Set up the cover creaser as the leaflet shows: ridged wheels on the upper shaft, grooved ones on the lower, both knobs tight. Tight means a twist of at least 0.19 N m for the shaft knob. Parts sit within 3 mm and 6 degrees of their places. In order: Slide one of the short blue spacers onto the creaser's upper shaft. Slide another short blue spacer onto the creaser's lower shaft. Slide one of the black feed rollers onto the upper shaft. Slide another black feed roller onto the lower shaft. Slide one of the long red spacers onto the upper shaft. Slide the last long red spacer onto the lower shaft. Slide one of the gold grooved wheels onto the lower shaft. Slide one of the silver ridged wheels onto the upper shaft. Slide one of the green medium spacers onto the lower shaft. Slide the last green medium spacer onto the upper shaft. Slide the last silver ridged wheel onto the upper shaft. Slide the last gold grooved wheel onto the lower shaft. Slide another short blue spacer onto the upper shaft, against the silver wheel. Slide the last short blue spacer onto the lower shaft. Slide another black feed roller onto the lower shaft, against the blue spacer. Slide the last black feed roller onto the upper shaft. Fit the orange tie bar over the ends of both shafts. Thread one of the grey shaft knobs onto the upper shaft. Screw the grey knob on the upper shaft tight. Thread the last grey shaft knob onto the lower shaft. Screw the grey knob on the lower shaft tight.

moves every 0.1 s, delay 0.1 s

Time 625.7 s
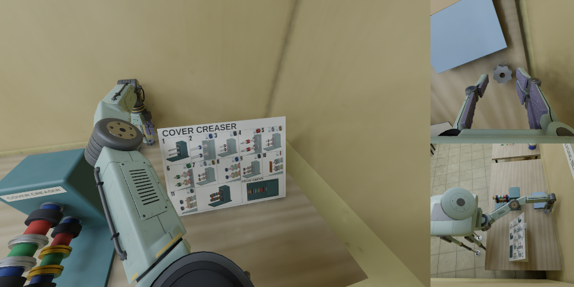C540 R414611402500600500508500600054e443553316 E488540

R500503500
R500503500e501504501
R500504500
R500504500
R500503500e500504500
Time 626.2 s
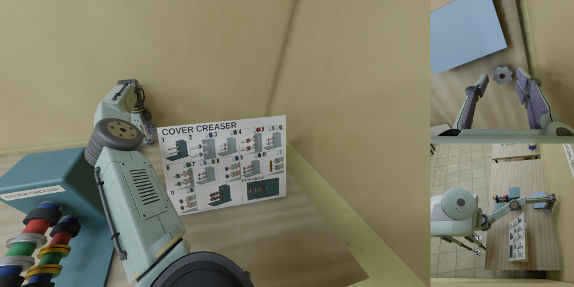C540 R414612402500600500508500600054e443553316 E488540

R500505500
R500505500e501506501
R500505500
R500505500e500506500
R500505500
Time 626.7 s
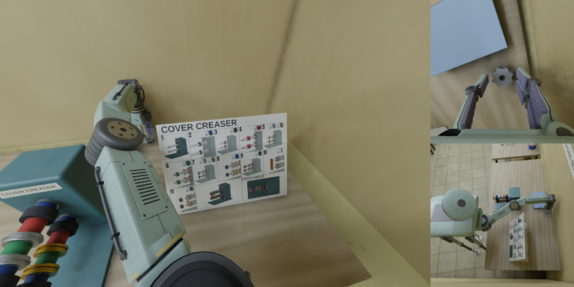C540 R414612402500600500508500600054e443553316 E488540

R500506500e500507501
R500505500
R500505500e501506501
R500504500
R500504500e501506500
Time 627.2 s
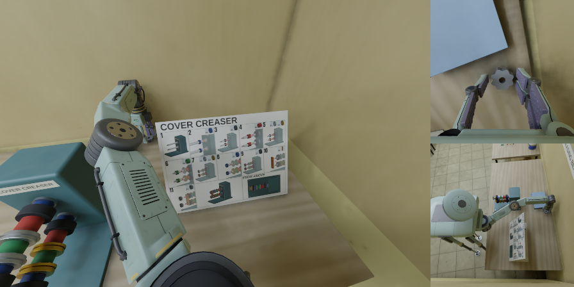C540 R414612402500600500508500600054e443553316 E488540

R500503500
R500504500
hold
R500502500e500503500
R500502500
